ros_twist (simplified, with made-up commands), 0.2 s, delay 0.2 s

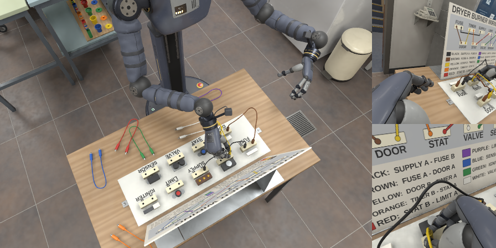R 642 -118 52, 41 44 -80, 71 -71 -3, 0, tips 15 35 124, 16 57 125, 7 44 67, -10 40 60, -21 40 54. L 539 236 140, -15 -79 -59, -96 25 -9, 96, tips 15 12 123, 21 -106 124, 4 -106 125, -13 -107 122, -28 -104 102. Camera 941 -442 1131, -42 20 -89, 51 86 -4

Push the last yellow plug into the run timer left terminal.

right_twist: {linear: {x: -0.002, y: 0.003, z: -0.013}, angular: {x: 0.00, y: 0.00, z: 0.00}}
right_gripper: {position: 0.000}
right_thumb: {thumb_x: 0.000, thumb_y: 0.000, thumb_z: 0.000}
right_index: {index_x: 0.000, index_y: 0.000, index_z: 0.000}
right_middle: {middle_x: 0.000, middle_y: 0.000, middle_z: -0.005}
right_ring: {ring_x: 0.001, ring_y: 0.003, ring_z: -0.007}
right_little: {little_x: -0.002, little_y: 0.006, little_z: -0.005}
left_twist: {linear: {x: 0.000, y: 0.000, z: 0.000}, angular: {x: 0.00, y: 0.00, z: 0.00}}
left_gripper: {position: 0.096}
left_thumb: {thumb_x: 0.000, thumb_y: 0.000, thumb_z: 0.000}
left_index: {index_x: 0.000, index_y: 0.000, index_z: 0.000}
left_middle: {middle_x: 0.000, middle_y: 0.000, middle_z: 0.000}
left_ring: {ring_x: 0.000, ring_y: 0.000, ring_z: 0.000}
left_little: {little_x: 0.000, little_y: 0.000, little_z: 0.000}
